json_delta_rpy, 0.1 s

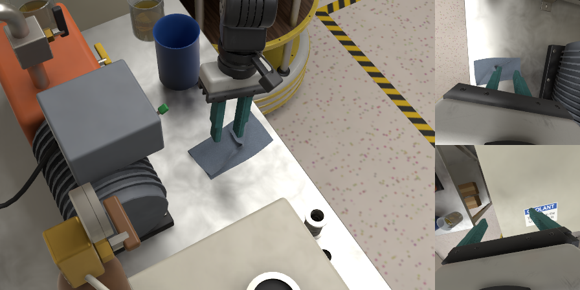R 504 96 260, 0 0 -100, 0 -100 0, 110. L 487 763 71, 18 15 -97, 97 -17 16, 32. Camera 773 1207 890, -27 -45 -85, -87 49 1

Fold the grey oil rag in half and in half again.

{"right": {"position": {"x": 0.0, "y": -0.1, "z": 0.0}}, "left": {"position": {"x": 1.4, "y": -2.0, "z": -0.5}, "rotation": {"roll": -1.1, "pitch": 2.5, "yaw": 4.2}}}
